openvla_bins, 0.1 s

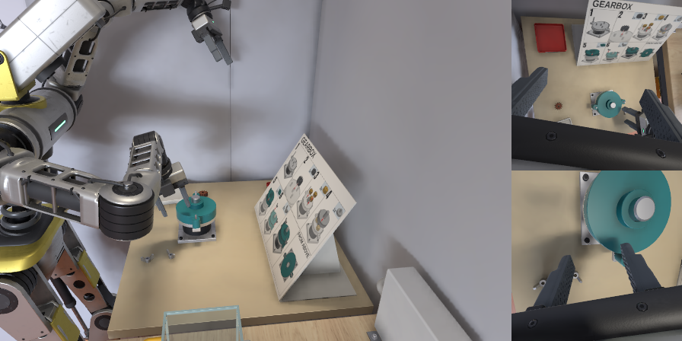R -220 100 1012, 18 76 62, 90 -38 21, 56. L -97 -334 1102, 48 87 9, -18 20 -96, 110. Base. Camera 655, 3 -90 -43

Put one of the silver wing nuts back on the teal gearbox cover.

123 135 125 120 103 114 129 128 128 128 128 128 128 255 128 128 128
